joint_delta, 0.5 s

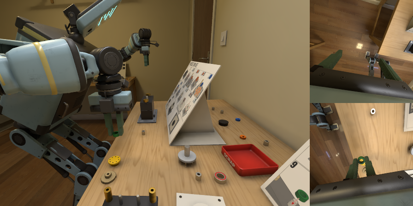R joints 114 76 -77 124 -90 94 -43, 419 -366 84, 0 0 -100, 100 -1 0, 21. L joints 135 66 -73 109 105 -114 47, 448 363 248, 0 0 -100, 0 -100 0, 110. Torso joints 307. Base. Camera 570 -757 297, -6 95 -30, 100 5 -5

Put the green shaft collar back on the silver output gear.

R592440517490575579560494 L505498503497503495500500 T496 B500500500
